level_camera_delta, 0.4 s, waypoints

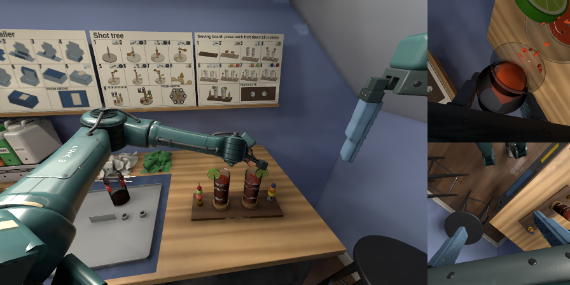R 225 104 143, 0 100 0, -90 0 44, 110. L 109 314 515, 29 51 81, -68 71 -20, 58. Base. Head 26 29. Camera 509, 0 48 88, 100 0 0

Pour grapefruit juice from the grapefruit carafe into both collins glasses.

R500500500 L501505500492500497487
